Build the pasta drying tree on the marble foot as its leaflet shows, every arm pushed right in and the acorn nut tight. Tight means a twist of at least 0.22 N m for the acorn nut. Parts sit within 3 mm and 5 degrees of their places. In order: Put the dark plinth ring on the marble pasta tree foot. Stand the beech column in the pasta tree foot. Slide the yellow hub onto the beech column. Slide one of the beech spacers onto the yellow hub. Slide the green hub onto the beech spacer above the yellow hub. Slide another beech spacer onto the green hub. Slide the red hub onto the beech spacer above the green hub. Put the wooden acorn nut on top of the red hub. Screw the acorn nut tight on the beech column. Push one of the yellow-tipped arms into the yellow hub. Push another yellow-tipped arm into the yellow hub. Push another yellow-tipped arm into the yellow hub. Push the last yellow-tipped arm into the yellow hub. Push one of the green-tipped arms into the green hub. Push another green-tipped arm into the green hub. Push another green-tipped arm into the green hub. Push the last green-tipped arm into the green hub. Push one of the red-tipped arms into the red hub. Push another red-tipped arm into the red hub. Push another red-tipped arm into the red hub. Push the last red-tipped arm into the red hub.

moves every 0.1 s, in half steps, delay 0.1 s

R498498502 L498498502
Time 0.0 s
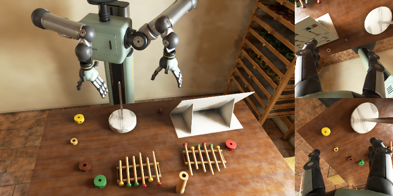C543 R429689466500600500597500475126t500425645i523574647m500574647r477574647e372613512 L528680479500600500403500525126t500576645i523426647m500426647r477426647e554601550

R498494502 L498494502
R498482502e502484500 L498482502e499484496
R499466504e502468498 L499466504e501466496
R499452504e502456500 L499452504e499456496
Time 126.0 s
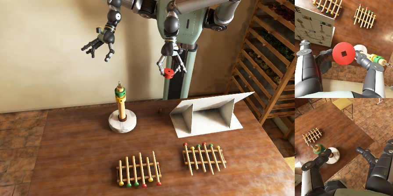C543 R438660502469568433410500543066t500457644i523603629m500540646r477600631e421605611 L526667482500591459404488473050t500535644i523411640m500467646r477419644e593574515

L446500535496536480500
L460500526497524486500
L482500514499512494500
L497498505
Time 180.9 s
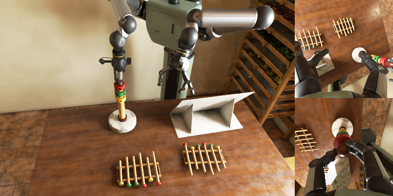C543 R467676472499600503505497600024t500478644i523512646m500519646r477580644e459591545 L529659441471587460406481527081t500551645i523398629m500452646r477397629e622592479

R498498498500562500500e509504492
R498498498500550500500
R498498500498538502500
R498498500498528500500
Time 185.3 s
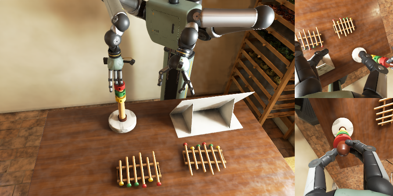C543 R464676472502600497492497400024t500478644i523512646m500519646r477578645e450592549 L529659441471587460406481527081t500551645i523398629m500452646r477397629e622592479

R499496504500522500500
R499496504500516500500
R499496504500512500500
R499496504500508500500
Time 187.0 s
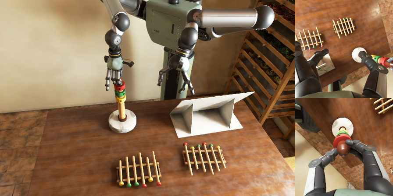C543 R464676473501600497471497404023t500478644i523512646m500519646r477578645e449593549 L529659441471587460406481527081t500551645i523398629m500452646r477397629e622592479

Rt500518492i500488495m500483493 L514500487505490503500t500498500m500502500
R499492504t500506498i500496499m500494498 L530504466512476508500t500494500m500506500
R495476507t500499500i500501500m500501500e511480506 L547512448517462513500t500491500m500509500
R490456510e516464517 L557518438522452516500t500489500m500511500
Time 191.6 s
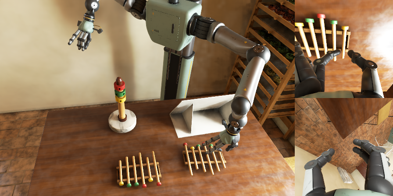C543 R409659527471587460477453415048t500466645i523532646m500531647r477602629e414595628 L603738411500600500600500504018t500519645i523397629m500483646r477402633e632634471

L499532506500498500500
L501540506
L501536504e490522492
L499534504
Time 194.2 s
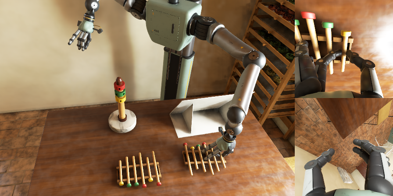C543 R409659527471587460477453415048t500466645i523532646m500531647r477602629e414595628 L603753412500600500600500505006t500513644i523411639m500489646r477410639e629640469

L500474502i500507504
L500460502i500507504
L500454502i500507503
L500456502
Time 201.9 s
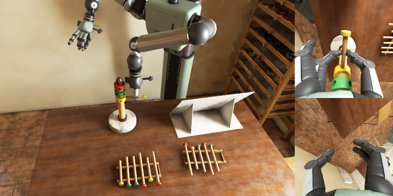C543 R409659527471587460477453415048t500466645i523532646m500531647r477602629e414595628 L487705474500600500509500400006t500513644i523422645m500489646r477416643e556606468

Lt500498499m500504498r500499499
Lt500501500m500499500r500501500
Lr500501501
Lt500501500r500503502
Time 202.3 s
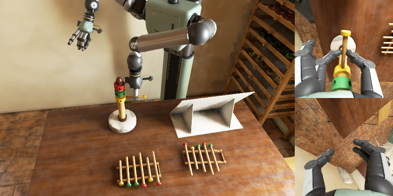C543 R409659527471587460477453415048t500466645i523532646m500531647r477602629e414595628 L487705474500600500509500400010t500515644i523422645m500487646r477416643e556606468

Lt500501500m500499500
Lt500504500i500495498m500496500r500497499
Lt500504500r500495497
Lt500503500i500492496r500493495
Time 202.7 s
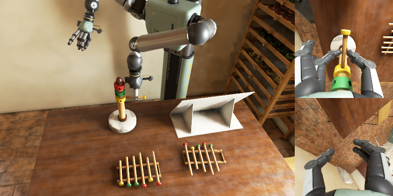C543 R409659527471587460477453415048t500466645i523532646m500531647r477602629e414595628 L487705474500600500509500400015t500517644i523419643m500485646r477415642e556606468

Li500487493r500490493
Li500487492m500499500r500492494
Li500487491r500486490
L502494502i500491493
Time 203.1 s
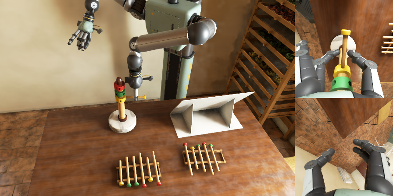C543 R409659528471587460477453415048t500466645i523532646m500531647r477602629e414595628 L487705474500600500509500400018t500519644i523405636m500483646r477408638e556606468

L502478500i500493494
L504460497i500495496r500493494
L509456486r500496496
L515462473r500497497
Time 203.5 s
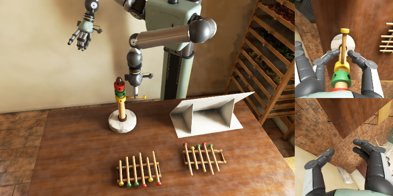C543 R409659528471587460477453415048t500466645i523532646m500531647r477602629e414595628 L487699473500600500509500400018t500519644i523397629m500483647r477399631e557603468

L520472457
L524480446
L531484429
L538486415e524494495
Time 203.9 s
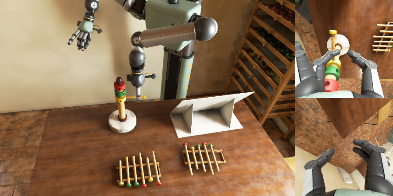C543 R409659527471587460477453415048t500466645i523532646m500531647r477602629e414595628 L492694461500600501509500400018t500519644i523397629m500483647r477398629e563601467

L546490401e524496495
L549494397498498500500e519504494
L560506399498494500500e522512489
L568518409500488500500
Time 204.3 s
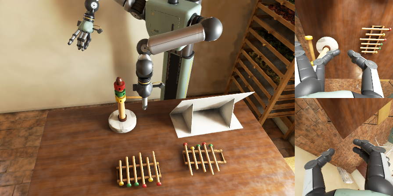C543 R409659527471587460477453415048t500466645i523532646m500531647r477602629e414595628 L502693439500600500511500401018t500519644i523397629m500483647r477398629e569601466

L578532421500470500500
L585542432498454500500
L591552443498442500500
L590556452498434500500
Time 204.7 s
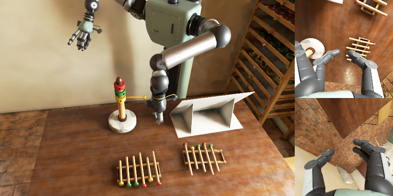C543 R409659527471587460477453415048t500466645i523532646m500531647r477602629e414595628 L519702424500600501541501409018t500519644i523397629m500483647r477398629e580609462

L588558460500432498500e549540488
L587560465500430498500e547540491
L586560471498430500500e549542492
L591564474498430500500
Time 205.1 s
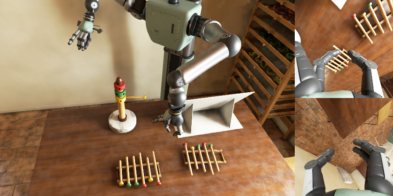C543 R409659527471587460477453415048t500466645i523532646m500531647r477602629e414595628 L538716416500600500581500442018t500519644i523397629m500483647r477398629e592618459

L591566478500432500500
L591568478500434500500
L586566483498442500500
L579560489498452500500
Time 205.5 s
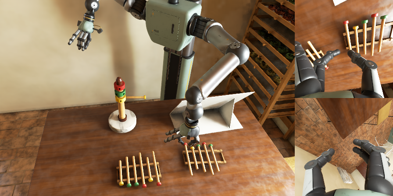C543 R409659527471587460477453415048t500466645i523532646m500531647r477602629e414595628 L557730411500600500599500486018t500519644i523397629m500483647r477398629e604628460

L562548494500466500500e529540504
L544534495500478500500
L522516500500488500500
L506502501
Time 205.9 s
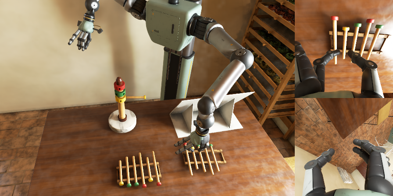C543 R409659527471587460477453415048t500466645i523532646m500531647r477602629e414595628 L567739409500600501600500505018t500519644i523397629m500483647r477398629e609634461

hold
hold
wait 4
L498496502
hold
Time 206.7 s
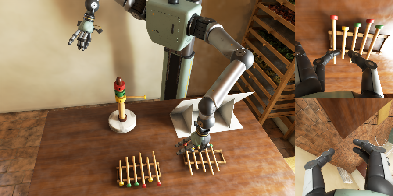C543 R409659527471587460477453415048t500466645i523532646m500531647r477602629e414595628 L567738409500600501600500506018t500519644i523397629m500483647r477398629e609633461

hold
hold
L501516504
L503532504
L503540504
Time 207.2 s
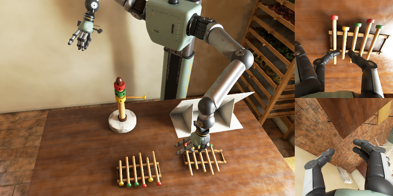C543 R409659527471587460477453415048t500466645i523532646m500531647r477602629e414595628 L567741409500600501600500506018t500519644i523397629m500483647r477398629e608635460

L500536502
L500532502
L501530504498500500500
L501528504
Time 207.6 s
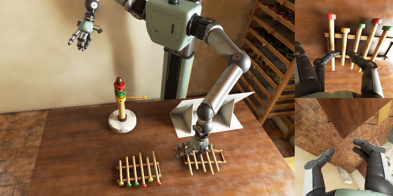C543 R409659527471587460477453415048t500466645i523532646m500531647r477602629e414595628 L567749409500600501600500505018t500519644i523397629m500483647r477398629e607639460

L500522502
L500512502
hold
L498498502
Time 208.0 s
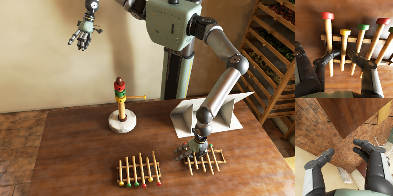C543 R409659527471587460477453415048t500466645i523532646m500531647r477602629e414595628 L567753409500600500600500506018t500519644i523397629m500483646r477398629e606641460

hold
Lt500499500m500501500
Lt500496500m500505500
hold
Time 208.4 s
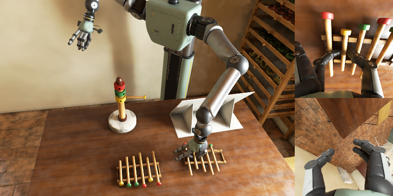C543 R409659527471587460477453415048t500466645i523532646m500531647r477602629e414595628 L567753409500600500600500506017t500518644i523397629m500483646r477398629e606641460

Lm500505500
Lt500496500m500505500
Lm500505500
Lt500499500m500503499
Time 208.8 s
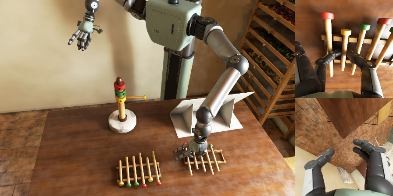C543 R409659527471587460477453415048t500466645i523532646m500531647r477602629e414595628 L567753409500600500600500505009t500515645i523397629m500488647r477398629e606641460

Lt500496498i500502502m500509496r500504503
Lt500492496i500506505m500515492r500506505
Lt500490496i500508506m500515493r500506505
Lt500490496i500507506m500515493r500506505
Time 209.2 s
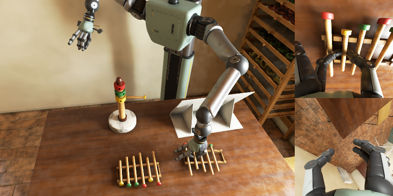C543 R409659527471587460477453415048t500466645i523532646m500531647r477602629e414595628 L567753409500600500600500505007t500514644i523401632m500490646r477401632e606641460

Li500506505r500506505
Li500507505r500507505
Li500506504r500507504
L500496502r500507504
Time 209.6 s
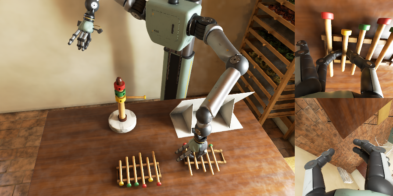C543 R409659527471587460477453415048t500466645i523532646m500531647r477602629e414595628 L567753409500600500600500505006t500514644i523409639m500490646r477409638e606641460

L500482502i500504502r500507504
L500466502i500504503r500507504
L498456502i500505503r500507504
L500456502
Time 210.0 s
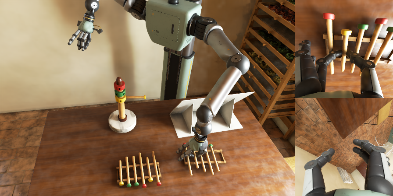C543 R409659527471587460477453415048t500466645i523532646m500531647r477602629e414595628 L567749409500600500600500505006t500514644i523413641m500490646r477417643e608638460

L500458502i500499499r500504502
L500464502i500500499
L500476502t500490496i500501500e496484499
Li500503501
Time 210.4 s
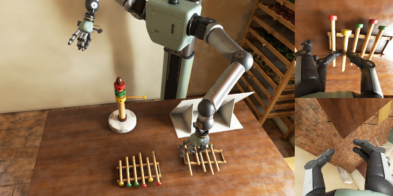C543 R409659527471587460477453415048t500466645i523532646m500531647r477602629e414595628 L567741409500600500600500505006t500514644i523416642m500490646r477421645e609635461

Li500505502r500501500
hold
L498494502i500504502
L490476502
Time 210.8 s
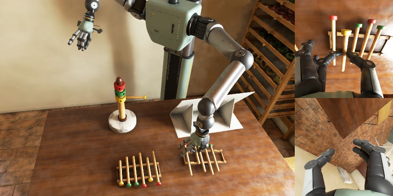C543 R409659527471587460477453415048t500466645i523532646m500531647r477602629e414595628 L567740409500600500600500505006t500514644i523420644m500490646r477423645e609634461

L476454503
L462428505
L453412507
L445402511
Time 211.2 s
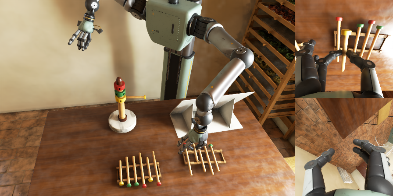C543 R409659527471587460477453415048t500466645i523532646m500531647r477602629e414595628 L561729410500600500600500505006t500514644i523422645m500490646r477422645e607629460

L442400517e463448497
L441402524e459440500
L440402528e456430505
L440406536e457432508
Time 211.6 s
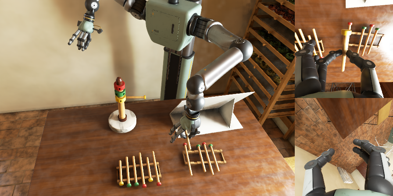C543 R409659527471587460477453415048t500466645i523532646m500531647r477602629e414595628 L548708413500600500600500505006t500514644i523422645m500490646r477422645e601616461

L437410543e458434512
L439420553e460436516
L439428561e463440518
L439442573e465446519
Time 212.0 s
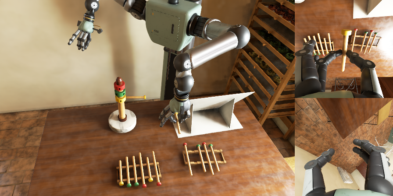C543 R409659527471587460477453415048t500466645i523532646m500531647r477602629e414595628 L535690423500600500600500505006t500514644i523422645m500490646r477422645e594602465

L437454586e467452519
L443472593e472468514
L446484600e472472514
L453500605e472476512
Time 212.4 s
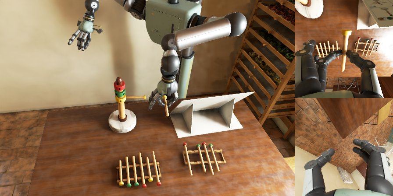C543 R409659527471587460477453415048t500466645i523532646m500531647r477602629e414595628 L522682442500600500600500506006t500514644i523422645m500490646r477422645e589593469

L456510607e471486506
L460522606502498500500e467500500
L462528605e459506498
L459530604e451508497
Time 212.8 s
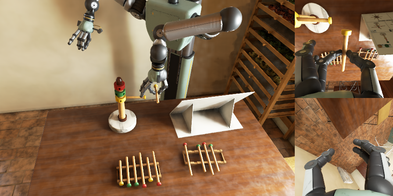C543 R409660528471587460477453415048t500466645i523532646m500531647r477602629e414595628 L512685464501600500600499506006t500514644i523422645m500490646r477422645e582592469

L456530598e441508499
L450534597e427512502
L441534593e414514509
L431534585e405518515
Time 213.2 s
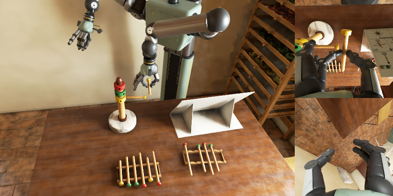C543 R409659527471587460477453415048t500466645i523532646m500531647r477602629e414595628 L501692486501600500600499506006t500514644i523422645m500490646r477422645e566593471

L423534574500500502500e400522522
L412536562e398526528
L407534547e402538529
L406530529
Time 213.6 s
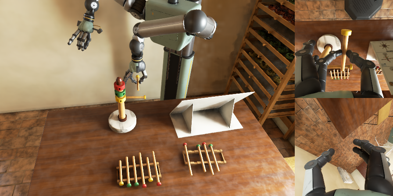C543 R409659528471587460477453415048t500466645i523532646m500531647r477602629e414595628 L483700501501600500600499506006t500514644i523422645m500490646r477422645e544599477

L412526511
L429518502
L451510497
L477504496
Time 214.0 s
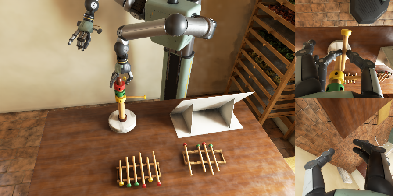C543 R409660527471587460477453415048t500466645i523532646m500531647r477602629e414595628 L465705503501600500600499506006t500514644i523422645m500490646r477422645e531605484

hold
hold
hold
hold
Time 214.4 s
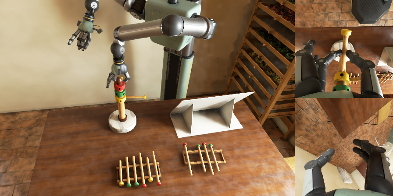C543 R409659527471587460477453415048t500466645i523532646m500531647r477602629e414595628 L463706503500600500600500506006t500514644i523422645m500490646r477422645e530605484

hold
L502498500
L501496496500498500500
L502496489500496500500
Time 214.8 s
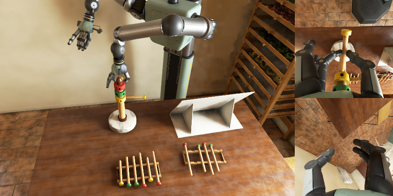C543 R409659528471587460477453415048t500466645i523532646m500531647r477602629e414595628 L463706503500600500600500507006t500514644i523422645m500490646r477422645e530605484

L501496485500496500500
L499496484500496500500
L500496488500496500500
hold
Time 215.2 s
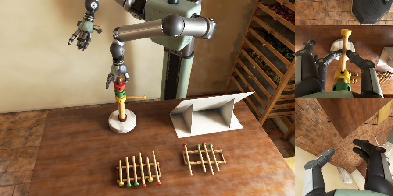C543 R409659527471587460477453415048t500466645i523532646m500531647r477602629e414595628 L462705499501600500600499510006t500514644i523422645m500490646r477422645e530605484

hold
hold
L502498500
hold
hold
Lm500514494
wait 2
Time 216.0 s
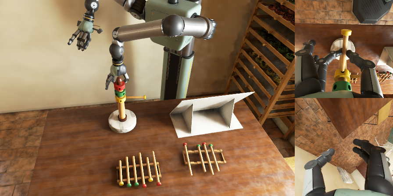C543 R409659527471587460477453415048t500466645i523532646m500531647r477602629e414595628 L462705499501600500599499510006t500514644i523422645m500490646r477422645e530605484

L504498501
L506498501
hold
L504498499
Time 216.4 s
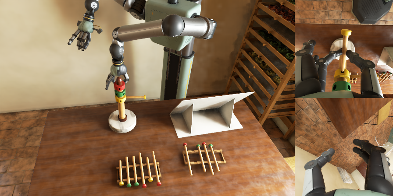C543 R409659528471587460477453415048t500466645i523532646m500531647r477602629e414595628 L463705499501600500599499510006t500514644i523422645m500490646r477422645e531605483

hold
hold
L504500497
L503500493
L504500489
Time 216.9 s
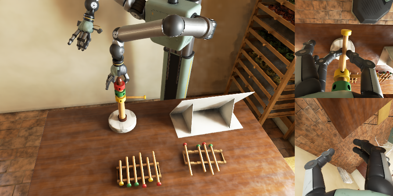C543 R409659528471587460477453415048t500466645i523532646m500531647r477602629e414595628 L463705498501600500599499510006t500514644i523422645m500490646r477422645e531606483

L504498489
L503498493
L504498497
hold
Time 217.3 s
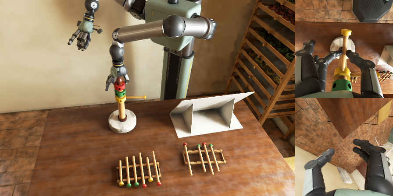C543 R409659527471587460477453415048t500466645i523532646m500531647r477602629e414595628 L463705496501600500599499510006t500514644i523422645m500490646r477422645e531606483

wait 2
L503498493
L503498485
L505500483
L505500485
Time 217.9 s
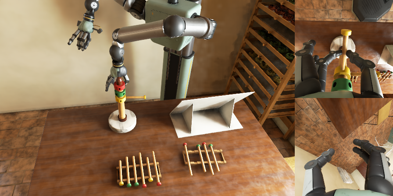C543 R409659528471587460477453415048t500466645i523532646m500531647r477602629e414595628 L463705494501600500599499510006t500514644i523422645m500490646r477422645e532606482

L506498491
hold
hold
hold
